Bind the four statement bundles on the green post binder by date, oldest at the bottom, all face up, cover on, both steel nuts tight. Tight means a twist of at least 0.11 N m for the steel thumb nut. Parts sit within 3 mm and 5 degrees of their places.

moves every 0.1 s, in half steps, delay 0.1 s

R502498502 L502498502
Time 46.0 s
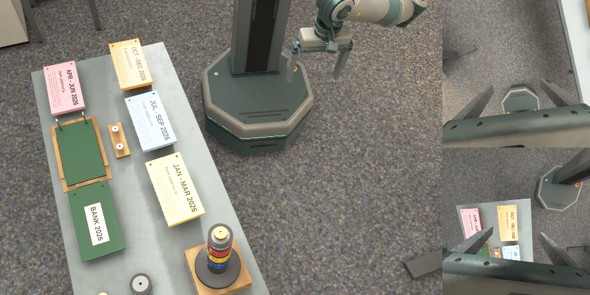C558 R441727525500600500599500513128e413647605 L574745471500600500401500487128e638711515

B502500500
B507501500
R502498502 B515502500
B522503500
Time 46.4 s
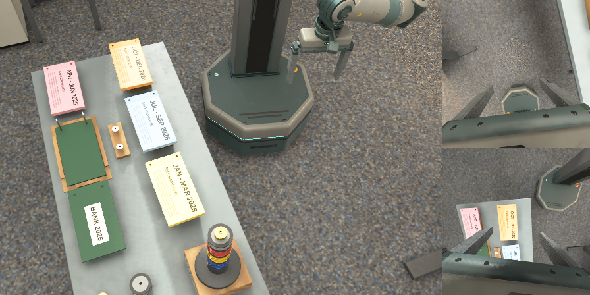C558 R442727524500600500599500513128e413647604 L574744469500600500401500487128e639711514

B529503500
B535504500
B541505500
B546506500
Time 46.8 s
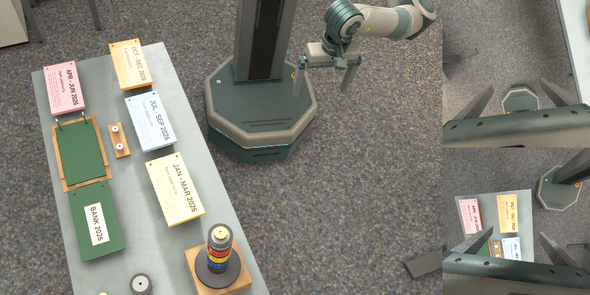C558 R445727510500600500599500513128e416647591 L578745455500600500401500487128e642711502

L503498504 B550506500
B553506500
B556507500
B558507500
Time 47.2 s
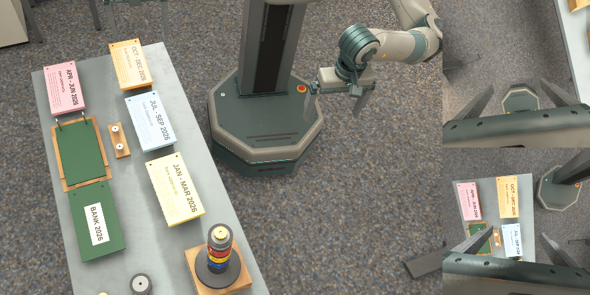C558 R451727488500600500599500513128e422647570 L584745434500600500401500487128e647711481

B559507500
B559507500
B558507500
B556507500
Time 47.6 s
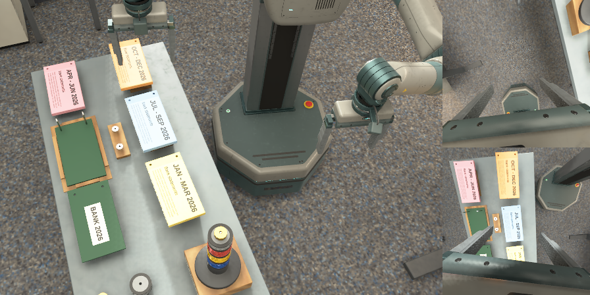C558 R458727463500600500599500513128e428647545 L590745408500600500401500487128e654711455

B553506500
B549506500
B544505500
B539505500
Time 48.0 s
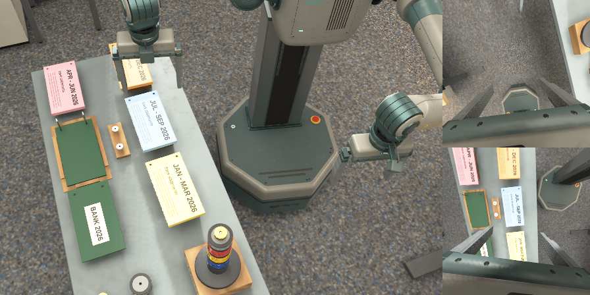C558 R463727440500600500599500513128e434647523 L596745386500600500401500487128e660711432

B534504500
B528503500
B520502500
B513502500
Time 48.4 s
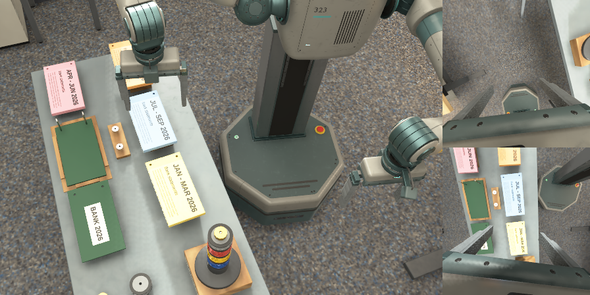C558 R467727426500600500599500513128e438647508 L600745372500600500401500487128e664711417

hold
hold
hold
hold
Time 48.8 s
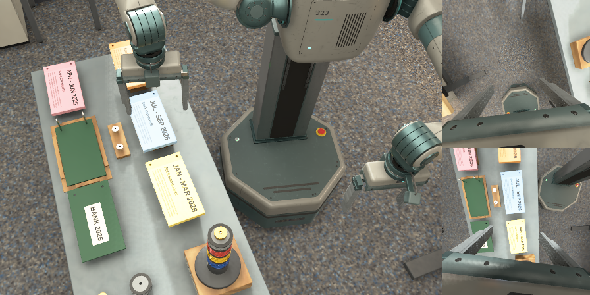C558 R467727425500600500599500513128e439647505 L600745371500600500401500487128e665711414

hold
hold
hold
hold
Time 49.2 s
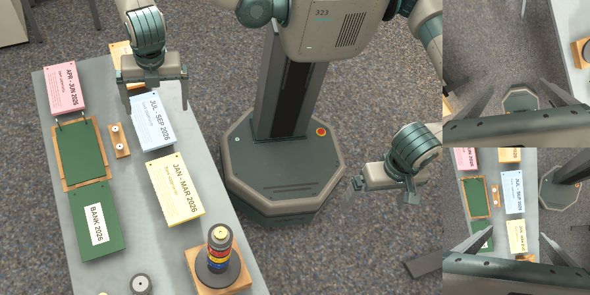C558 R467727425500600500599500513128e439647504 L600745370500600500401500487128e665711414

R504504499500498500500
R507516491500496500500
R511534476500494500500
R513552464500490500500
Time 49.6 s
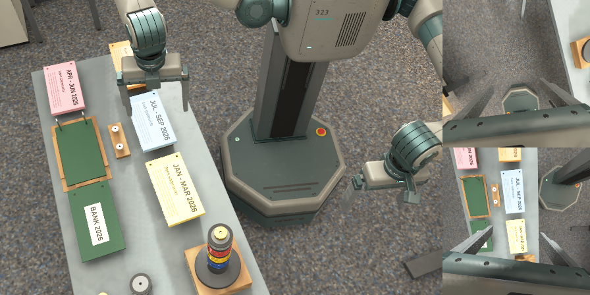C558 R468728424500600500599500515128e439647503 L600745370500600500401500487128e665711414

R518570453500486500500
R521584445498482500500
R522592439498480500500
R524594434498480500500
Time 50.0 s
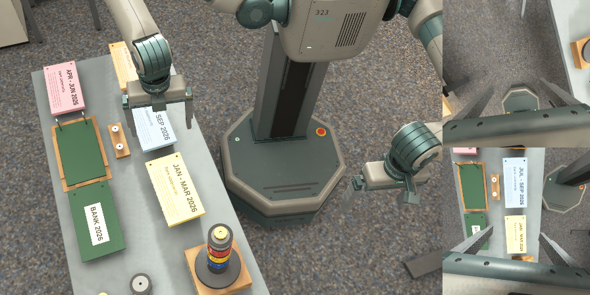C558 R470740416500600501597500523128e437651493 L600745370500600500401500487128e665711414

R525594432498480500500e503538399
R525594434498480500500
R522596441498482498500
R519600449498484498500
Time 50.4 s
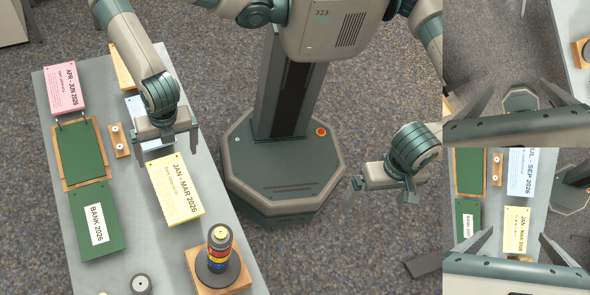C558 R474756404499600501594500533128e437657476 L600745370500600500401500487128e665711414

R516596466
R511588480496494501500
R507566493
R504544499
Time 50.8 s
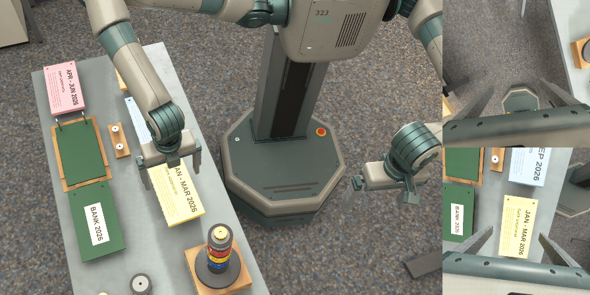C558 R476772399500600501592500539128e439663464 L600745370500600500401500487128e665711414

R502522502
hold
hold
hold
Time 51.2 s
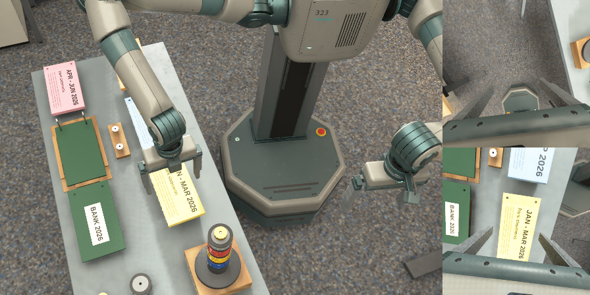C558 R476776398500600500592500539128e439665462 L600745370500600500401500487128e665711414

hold
hold
hold
R503496504
hold
hold
R501496504
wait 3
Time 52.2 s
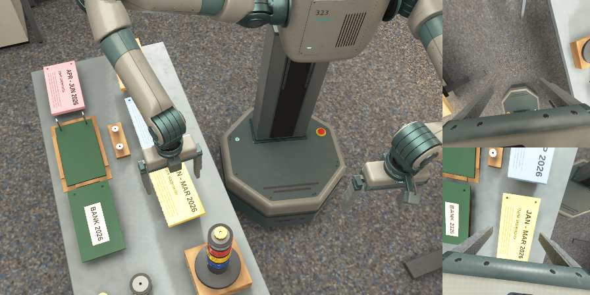C558 R476776399500600500592500539128e438665462 L600745370500600500401500487128e665711414

R503508504500500500494
R504522503500500500488
R504532503
R504534501
R504524501
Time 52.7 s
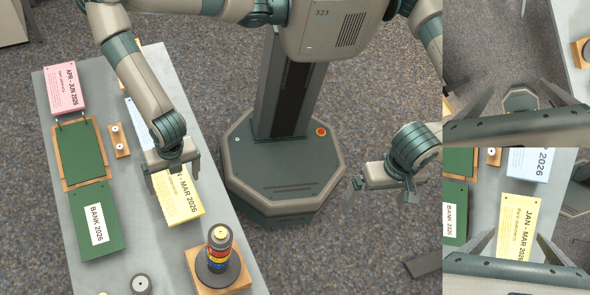C558 R477779399500600500592500539116e439666461 L600745370500600500401500487128e665711414

hold
hold
R502498502500500500460
R500498502500500500460
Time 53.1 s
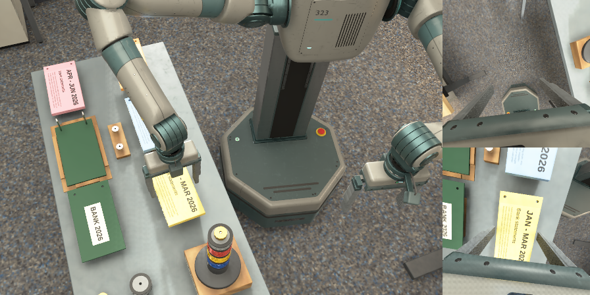C558 R477782399500600500592500539116e439667459 L600745370500600500401500487128e665711414

R500498502500500500460
R500498502500500500490
R500498502500500500490
R502498502500500500490
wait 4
R501488504
R501478504
